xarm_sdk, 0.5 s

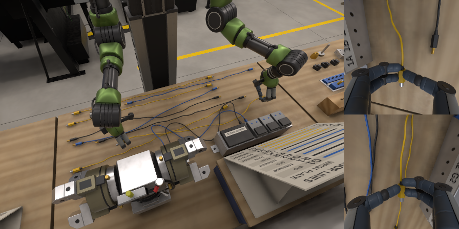R 417 -307 51, 21 6 -98, 93 30 22, 4, tips 0 -11 127, 12 9 131, -12 12 131. L 426 388 50, 22 -3 -98, -97 11 -22, 4, tips 0 10 127, 12 -9 131, -12 -12 132. Base. Camera 756 -206 691, -52 18 -84, 35 94 -1
right.set_servo_cartesian([417.5, -307.3, 50.8, 167.5, 0.1, 107.7])
right.set_gripper_position(27)
right.move_thumb(0.0, -10.6, 127.4)
right.move_index(11.5, 9.4, 130.6)
right.move_middle(-11.5, 11.6, 131.0)
left.set_servo_cartesian([426.0, 388.0, 49.6, -167.4, -0.2, -96.6])
left.set_gripper_position(26)
left.move_thumb(0.0, 10.4, 127.3)
left.move_index(11.5, -9.5, 130.6)
left.move_middle(-11.5, -11.6, 131.6)
base.move(0.0, 0.0, 0.0)

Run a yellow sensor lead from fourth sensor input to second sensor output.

right.set_servo_cartesian([395.8, -316.3, 103.7, 169.1, -0.7, 135.6])
right.set_gripper_position(0)
right.move_thumb(0.0, -1.4, 122.4)
right.move_index(11.5, 0.0, 125.1)
right.move_middle(-11.5, 1.1, 124.6)
left.set_servo_cartesian([402.5, 283.2, 103.1, -167.0, 1.8, -130.2])
left.set_gripper_position(0)
left.move_thumb(0.0, 0.9, 121.8)
left.move_index(11.5, 1.1, 124.2)
left.move_middle(-11.5, -1.1, 125.6)
